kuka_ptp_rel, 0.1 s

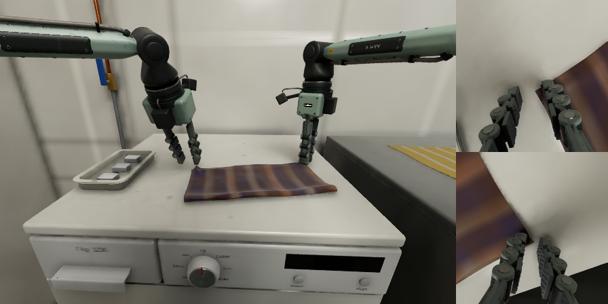R joints 123 21 -124 58 -53 90 -26, 669 -179 24, 0 0 -100, 81 -59 0, 16. L joints -52 142 70 99 103 -73 50, 611 122 42, 40 -9 -91, -15 -99 4, 28. Torso joints 173. Camera 161 4 223, 93 4 -35, 5 -100 0

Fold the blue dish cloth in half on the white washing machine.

R: PTP_REL {A1 -0.09, A2 -1.06, A3 0.39, A4 -3.44, A5 0.12, A6 2.00, A7 -1.65}
L: PTP_REL {A1 1.17, A2 -0.47, A3 0.30, A4 -0.32, A5 1.08, A6 -1.16, A7 -0.85}
